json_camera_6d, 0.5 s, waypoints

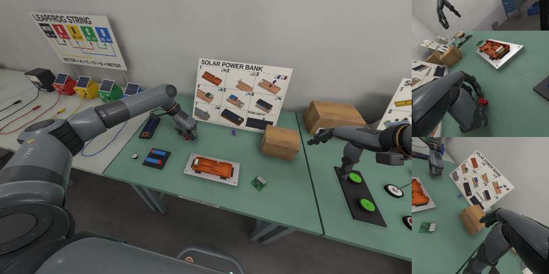R 346 57 418, 0 67 74, -13 -73 67, 96, tips 17 -13 122, 29 106 123, 6 107 125, -18 107 121. L -85 1 705, 0 68 73, -94 -24 23, 9, tips 17 -29 108, 26 -64 109, 6 -44 75, -13 -40 67. Base. Camera 529, 0 -68 -74
{"right": {"position": [0.346, 0.057, 0.418], "rotation": [-0.991, 0.099, -0.090, -0.133, -0.731, 0.669], "gripper": 0.096, "thumb": [0.017, -0.013, 0.122], "index": [0.029, 0.106, 0.123], "middle": [0.006, 0.107, 0.125], "ring": [-0.018, 0.107, 0.121]}, "left": {"position": [-0.085, 0.001, 0.705], "rotation": [-0.333, 0.692, -0.641, -0.943, -0.244, 0.227], "gripper": 0.009, "thumb": [0.017, -0.029, 0.108], "index": [0.026, -0.064, 0.109], "middle": [0.006, -0.044, 0.075], "ring": [-0.013, -0.040, 0.067]}, "base": [0.000, 0.000, 0.000]}

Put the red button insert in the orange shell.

{"right": {"position": [0.346, 0.056, 0.418], "rotation": [-0.992, 0.093, -0.085, -0.126, -0.734, 0.668], "gripper": 0.096, "thumb": [0.017, -0.013, 0.122], "index": [0.029, 0.106, 0.124], "middle": [0.006, 0.107, 0.125], "ring": [-0.018, 0.107, 0.121]}, "left": {"position": [-0.085, 0.004, 0.708], "rotation": [-0.333, 0.693, -0.640, -0.943, -0.244, 0.226], "gripper": 0.004, "thumb": [0.017, -0.034, 0.107], "index": [0.026, -0.059, 0.109], "middle": [0.006, -0.044, 0.074], "ring": [-0.013, -0.041, 0.067]}, "base": [0.000, 0.000, 0.000]}
